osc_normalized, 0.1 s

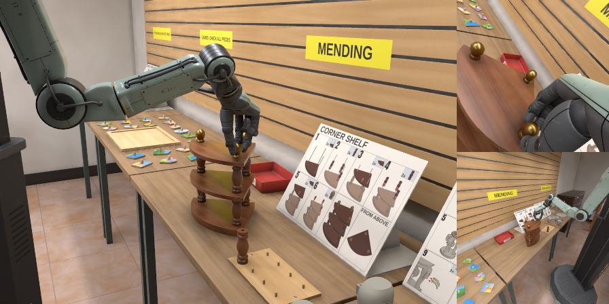R 371 -438 251, 0 -1 -100, 93 -37 0, 19, tips 19 37 148, 30 75 149, 8 75 149, -14 52 68. Base. Camera -750 -599 576, 95 16 -29, 16 -99 0

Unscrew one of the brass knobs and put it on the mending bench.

[0.000, 0.000, 0.000, -0.005, 0.000, 0.110, 0.93, 0.000, 0.000, 0.000, 0.000, 0.000, 0.000, 0.000, 0.000, 0.000, 0.000, 0.000, 0.000, 0.000, 0.000, 0.000]
